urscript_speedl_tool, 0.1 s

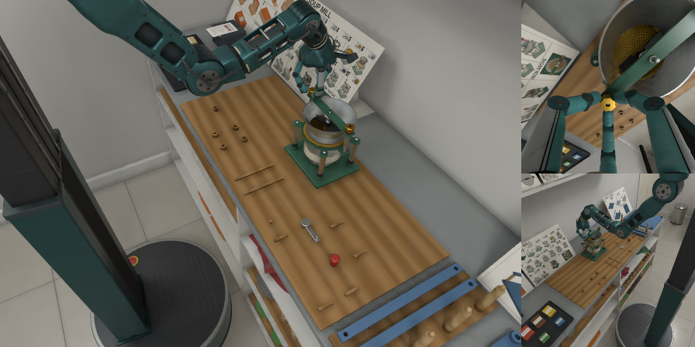R 151 644 873, 0 100 0, -75 0 -66, 24, tips 0 -21 151, 17 10 152, -17 10 151. Base. Camera 864, 0 76 65, 100 0 0

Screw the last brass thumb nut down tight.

speedl(in_tool([0.000, 0.000, 0.000, 0.00, 0.00, 0.00]), a=5)
rq_move(202)
set_thumb([0.000, -0.026, 0.006])
set_index([0.015, 0.005, 0.010])
set_middle([-0.024, 0.005, 0.010])
set_base([0.000, 0.000, 0.00])
